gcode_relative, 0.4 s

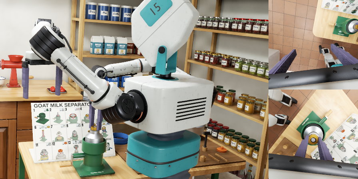R 467 3 1013, 0 0 -100, 97 26 0, 33. L 426 310 1208, 0 0 -100, 0 -100 0, 128. Base. Camera -799 1010 1530, 70 -69 -20, -69 -72 8

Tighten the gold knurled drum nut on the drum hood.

T1 G91 G1 X-0.4 Y1.2 Z-1.1 A-0.2 B-0.3 C-46.8 S0.4
